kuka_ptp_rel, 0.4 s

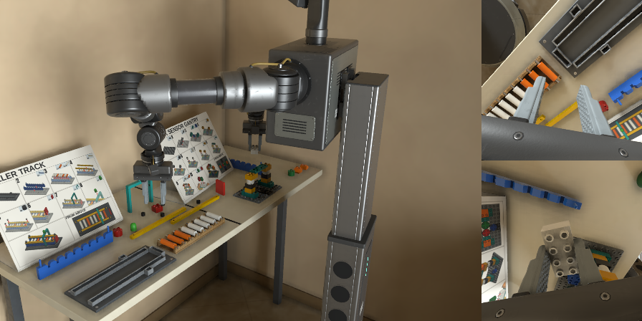R joints 81 63 -113 103 -60 -11 18, 421 -454 142, 1 0 -100, -94 -35 -1, 30. L joints 93 43 -116 116 -68 -9 94, 441 300 208, 0 0 -100, 92 39 0, 41. Torso joints 901. Base. Camera -340 1410 855, 38 -85 -36, -91 -41 2

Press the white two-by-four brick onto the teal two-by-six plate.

R: PTP_REL {A1 -0.97, A2 -5.75, A3 1.05, A4 15.19, A5 -5.16, A6 -8.08, A7 37.89}
R: GRIP(0.0)
